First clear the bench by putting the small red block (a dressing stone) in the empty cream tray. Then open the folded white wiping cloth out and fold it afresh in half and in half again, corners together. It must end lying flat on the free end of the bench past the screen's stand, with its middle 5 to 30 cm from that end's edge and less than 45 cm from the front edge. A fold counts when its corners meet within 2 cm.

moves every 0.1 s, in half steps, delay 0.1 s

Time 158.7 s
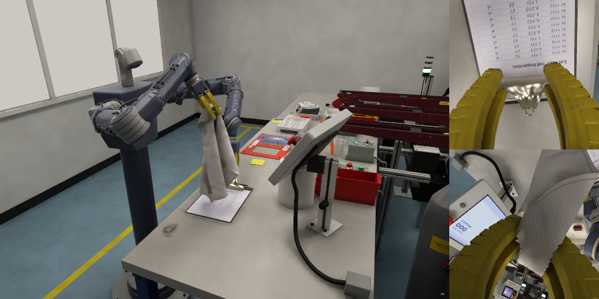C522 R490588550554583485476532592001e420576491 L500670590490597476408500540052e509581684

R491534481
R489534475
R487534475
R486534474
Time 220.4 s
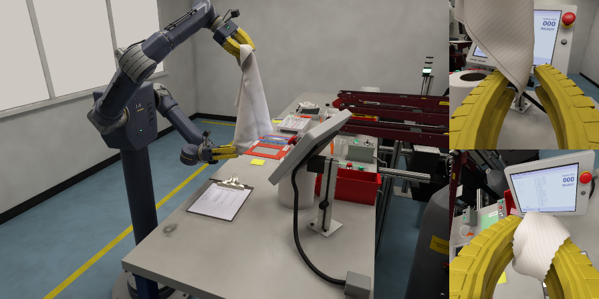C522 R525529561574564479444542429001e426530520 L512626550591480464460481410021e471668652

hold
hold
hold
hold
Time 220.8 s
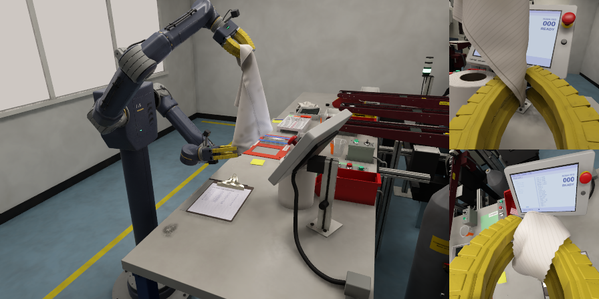C522 R525529561574564479444542429001e426530520 L512626550591480464460481410001e471668652

hold
hold
hold
hold
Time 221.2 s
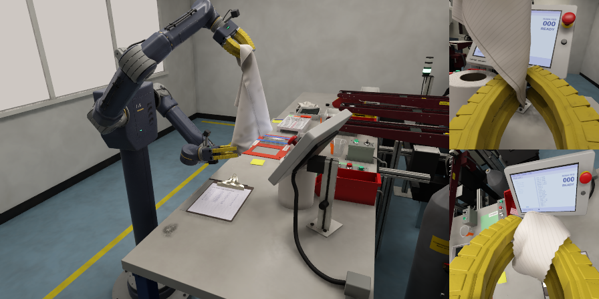C522 R525529561574564479444542429001e426530520 L512626550591480464460481410000e471668652

hold
hold
hold
hold
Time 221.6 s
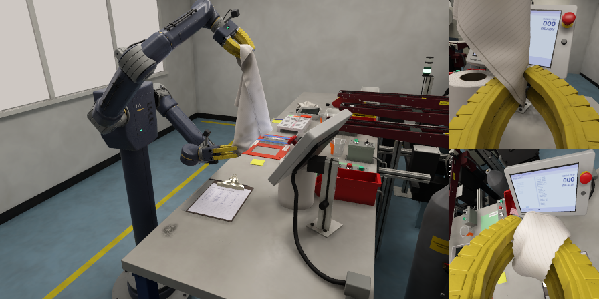C522 R525529561574564479444542429001e426530520 L512626550591480464460481410001e471668652

hold
hold
hold
hold
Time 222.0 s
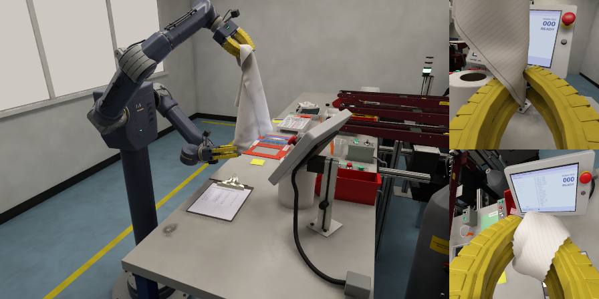C522 R525529561574564479444542429002e426530520 L512626550591480464460481410001e471668652

hold
hold
hold
hold
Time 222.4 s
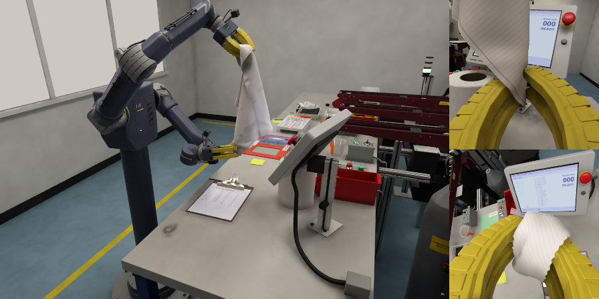C522 R525529561574564479444542429002e426530520 L512626550591480464460481410001e471668652

hold
hold
hold
hold
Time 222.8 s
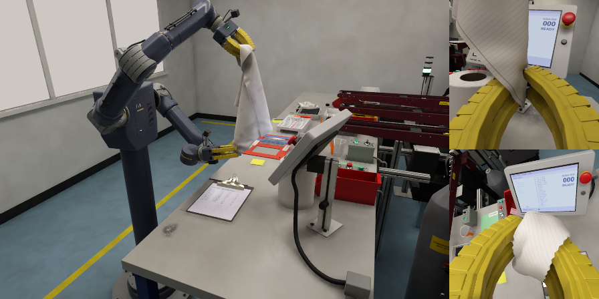C522 R525529561574564479444542429002e426530520 L512626550591480464460481410001e471668652

hold
hold
hold
hold
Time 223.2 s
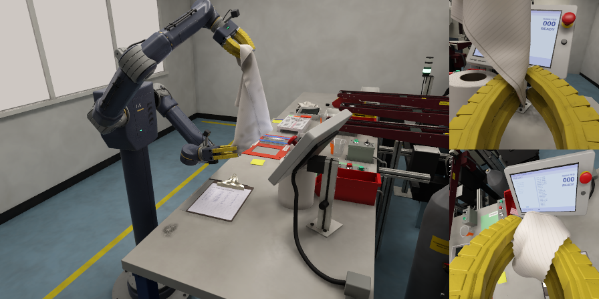C522 R525529561574564479444542429002e426530520 L512626550591480464460481410001e471667652

hold
hold
hold
hold
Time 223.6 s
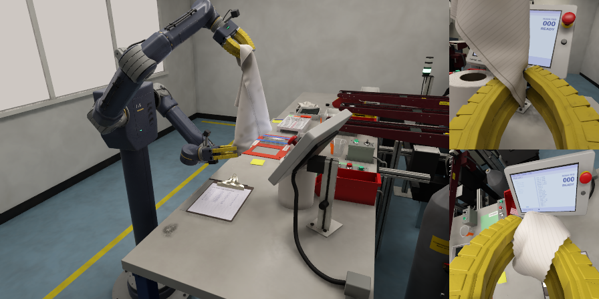C522 R525529561574564479444542429002e426530520 L512626550591480464460481410001e471668652

hold
hold
hold
hold
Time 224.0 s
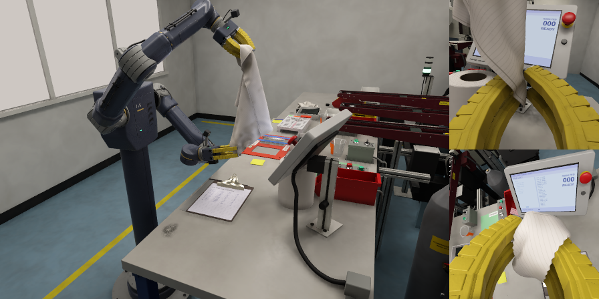C522 R525529561574564479444542429002e426530520 L512626550591480464460481410001e471668652

hold
hold
R486494472509506500500 L500498500511502500500
R471488443519512498500 L500494500522506499500
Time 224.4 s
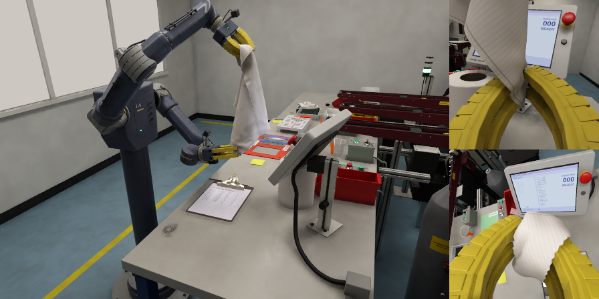C522 R525528561574564480444542429002e426530520 L512626550591480464460481410000e471668652

R464484424524516496500 L502492501527508499500
R464488424525516498500 L504490502527510499500
R465496423525518498500 L504492502529510500500e536472518
R463498417526518496500 L504492502529508498500e535470516
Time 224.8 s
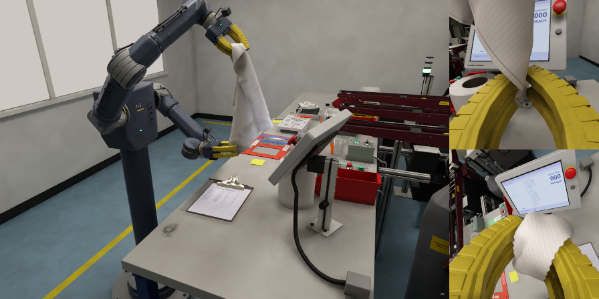C522 R517526545573566483437555445002e419533511 L512624551588487455454499411000e476664655

R462502415528518497500 L504490502531508499500e533470515
R462508415529520500500 L504490500530510501500e532468512
R460516414529520500500 L506492501532510501500e532466512
R461520412527520499500 L506492501533510500500e531464510
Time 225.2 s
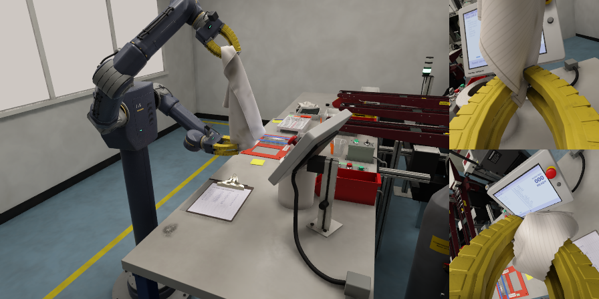C522 R509527527572568486432565466001e410539501 L513622551585498447449520416001e483658658

R462526410529522500500 L506490501533510500500e529460509
R462530415529522500500 L506490501535510500500
R462538415529522500500 L509490500536510499500
R464544415529522500500 L509490500536510499500
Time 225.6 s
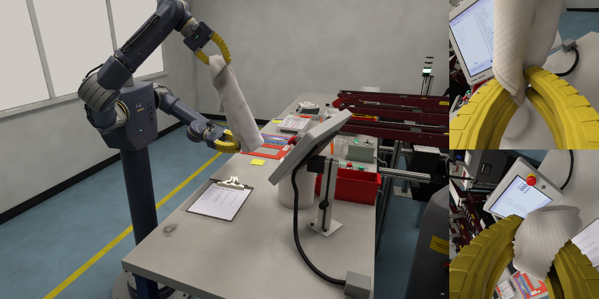C522 R501533508571570490429570492001e401548491 L515620551581512442443540428001e490649660

R467552419530524501500 L511492500535510500500e528448502
R468556422530524501500 L511490500535512500500
R469560424528524502500 L512490499535512500500
R471566428528524502500 L512490499537510501500
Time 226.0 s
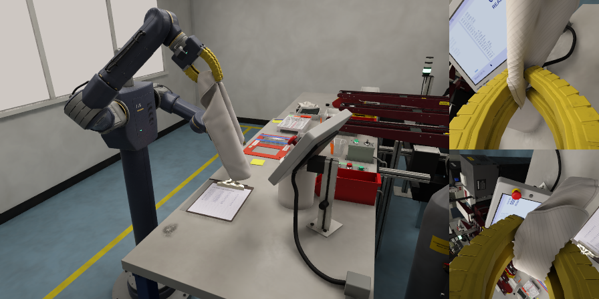C522 R493544491569572493430569520001e391559483 L517618551576526441438557446001e495639661

R474570436528524502500 L512490499536510499500
R475574438527522503500 L513490499536510499500
R479578444523518504500 L514492498535510500500
R482582448516512503500 L514490498535510500500
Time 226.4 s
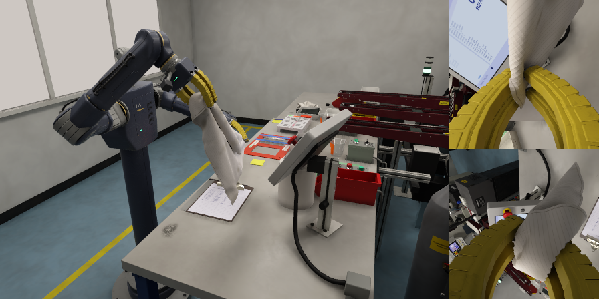C522 R488559477567574497435561545001e383570478 L519616551572541444436569468001e499628660

R486582454509504504500 L514490498535510500500
R488582459505500504500 L514492498533510500500e508442488
R492588465505498504500 L514496498533510500500
R494594469 L516498499533510500500
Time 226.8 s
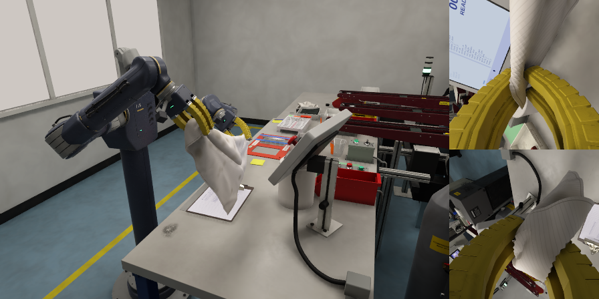C522 R485577467565576500435556551001e376580475 L523614550568554451434575491001e501616657

R496594474503498503500 L516500499530508501500
R498592479503500503500 L514502498530508501500
R500588485503500503500 L514500498529508500500
R503586488504498502500e483522499 L516500499527508499500
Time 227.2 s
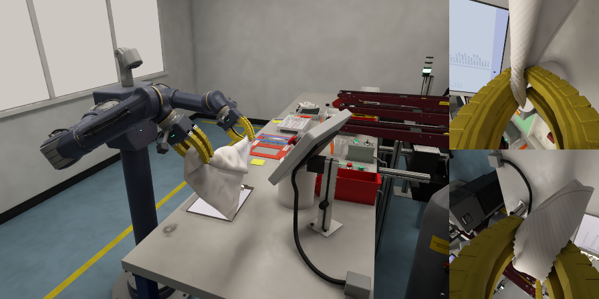C522 R484598462563578502433553552001e371589473 L526615550565564461434574513001e501607653

R506582492504498502500 L514500498527508499500
R507574494503500503500 L512500497524508500500
R503546497 L507500499515504500500
R500514500 L503500499504502500500
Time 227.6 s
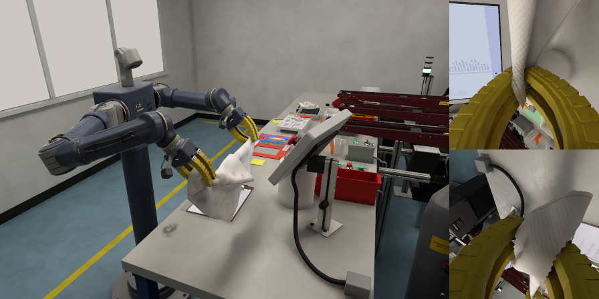C522 R486614460561579504431550552001e369594473 L529615549564571469436571530001e500601649

hold
R500500500
hold
hold
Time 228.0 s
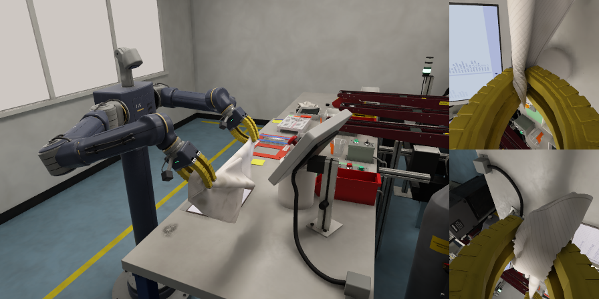C522 R486615460561579504431550552001e368594473 L529615549564571469436571531001e499600648

hold
hold
hold
hold
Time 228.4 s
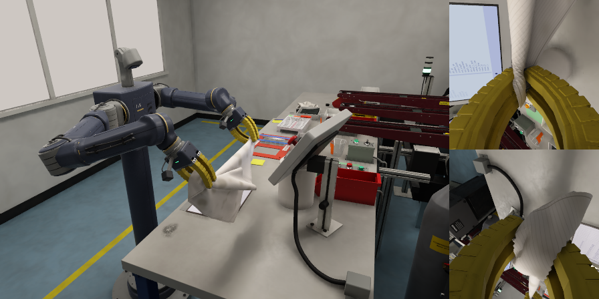C522 R486615460561579504431550552001e368594473 L529615549564571469436571531001e499600649

hold
hold
hold
hold
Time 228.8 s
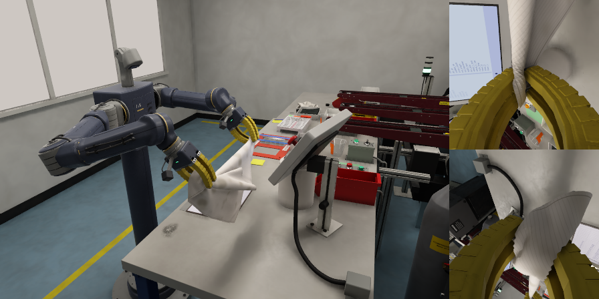C522 R486615460561579504431550552001e368594473 L529615549564571469436571531001e499600649

hold
hold
hold
hold
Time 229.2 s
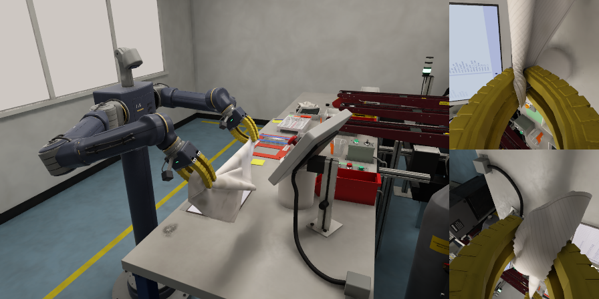C522 R486615460561579504431550552001e368594473 L529615549564571469436571531001e499600649

hold
hold
hold
hold
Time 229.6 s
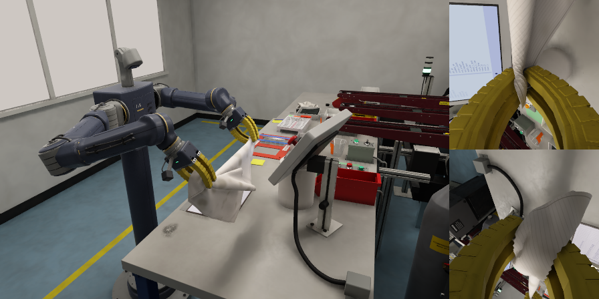C522 R486615460561579504431550552001e368594473 L529615549564571469436571531001e499600649

hold
hold
hold
hold
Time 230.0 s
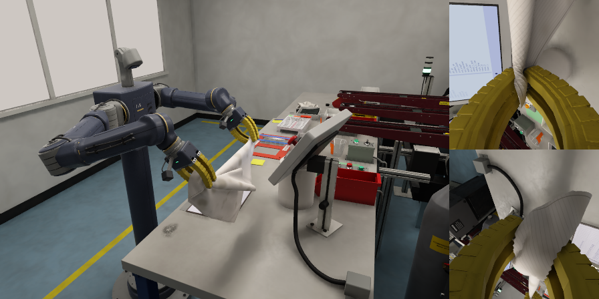C522 R486615460561579504431550552001e368594473 L529615549564571469436571531001e499600649

hold
hold
hold
hold
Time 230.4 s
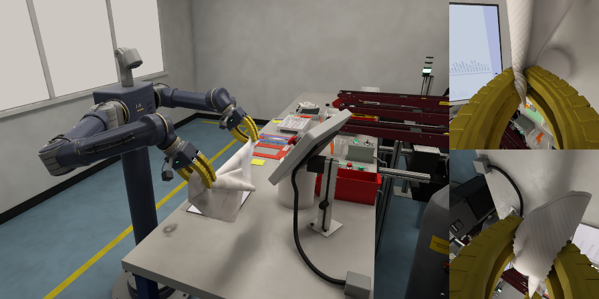C522 R486615460561579504431550552001e368594473 L529615549564571469436571531001e499600649

hold
hold
hold
hold
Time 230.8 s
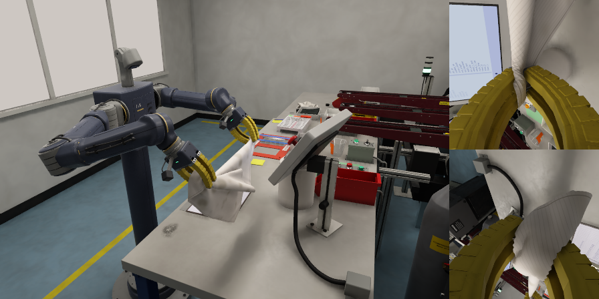C522 R486615460561579504431550552001e368594473 L529615549564571469436571531001e499600649

hold
hold
hold
hold
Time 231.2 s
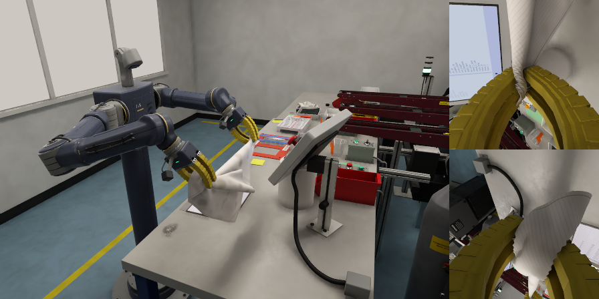C522 R486615460561579504431550552001e368594473 L529615549564571469436571531001e499600649

hold
hold
hold
hold
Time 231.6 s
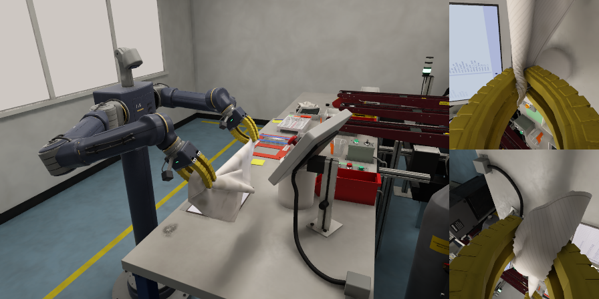C522 R486615460561579504431550552001e368594473 L529615549564571469436571531001e499600649

hold
hold
hold
hold
hold
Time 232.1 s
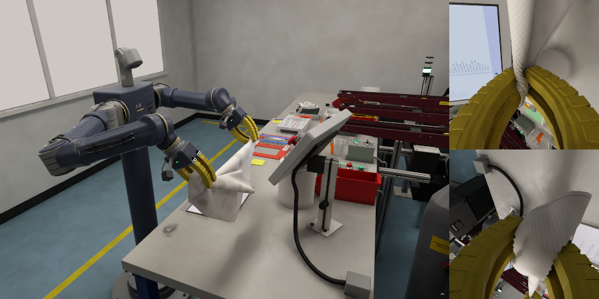C522 R486615460561579504431550552001e368594473 L529615549564571469436571531001e499600649

hold
hold
hold
hold
hold
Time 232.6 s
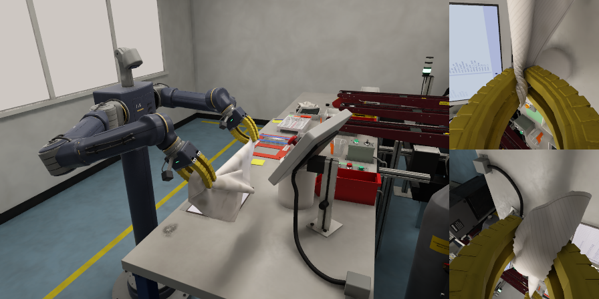C522 R486615460561579504431550552001e368594473 L529615549564571469436571531001e499600649

hold
hold
hold
hold
